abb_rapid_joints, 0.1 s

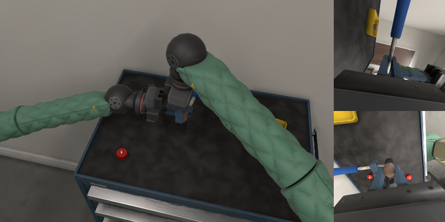R joints 78 51 -63 117 -89 108 -28, 684 -230 167, 0 1 -100, -100 -5 0, 30. L joints 54 22 -62 105 -88 22 58, 731 -235 124, 14 -99 0, 0 0 100, 10. Torso joints 687. Camera 177 -386 817, 59 23 -77, 36 -93 0
T_ROB_R: MoveAbsJ [78.3,50.7,-63.3,116.8,-89.0,108.3,-28.4], vmax, fine, tool0;
T_ROB_R: g_MoveTo 29.8;
T_ROB_L: MoveAbsJ [53.7,21.5,-61.7,105.2,-87.7,22.4,58.4], vmax, fine, tool0;
T_ROB_L: g_MoveTo 10.2;
Set_torso [687.4];

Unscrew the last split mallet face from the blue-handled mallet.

T_ROB_R: MoveAbsJ [78.1,50.5,-63.0,116.7,-88.9,108.6,-49.4], vmax, fine, tool0;
T_ROB_R: g_MoveTo 24.9;
T_ROB_L: MoveAbsJ [53.5,21.5,-61.5,105.2,-87.3,22.5,57.3], vmax, fine, tool0;
T_ROB_L: g_MoveTo 0.0;
